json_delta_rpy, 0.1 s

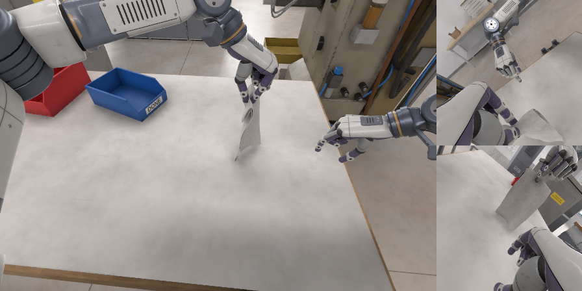R 518 -260 63, 6 24 -97, 26 93 25, 34, tips 15 13 124, 15 80 125, 6 43 75, -10 41 66, -22 39 60. L 551 -44 199, 0 0 -100, 0 100 0, 0, tips 14 -29 124, 18 -43 123, 6 -45 63, -10 -43 56, -22 -42 51. Base. Camera 129 6 490, 68 5 -73, 8 -100 0

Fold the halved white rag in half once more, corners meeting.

{"left": {"position": {"x": -3.6, "y": -7.1, "z": 6.8}, "rotation": {"roll": 0.2, "pitch": 0.0, "yaw": -0.2}}}
